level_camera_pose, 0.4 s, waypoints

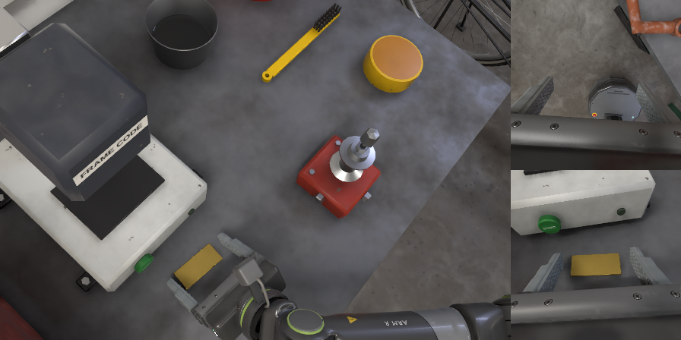R 23 719 141, -55 61 56, 71 0 70, 88. L -106 582 -494, 0 100 0, -7 0 100, 110. Camera 744, 13 92 37, 99 -14 0
R506680285445561556571500570088 L474645127500600500493500600110

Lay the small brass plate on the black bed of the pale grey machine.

R505682285446561558573500568088 L473645126
